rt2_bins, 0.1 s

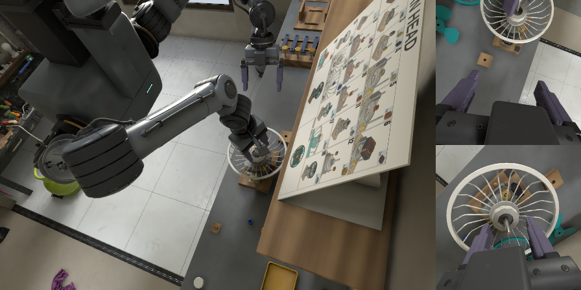R 448 2 156, 13 8 -99, 47 87 13, 57. L 413 191 215, 9 -49 -87, -98 -17 0, 94. Base. Camera 631 -364 907, -34 40 -85, 91 36 -20

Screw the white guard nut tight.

0 128 128 128 125 128 163 99 128 128 128 128 128 128 1 128 128 128
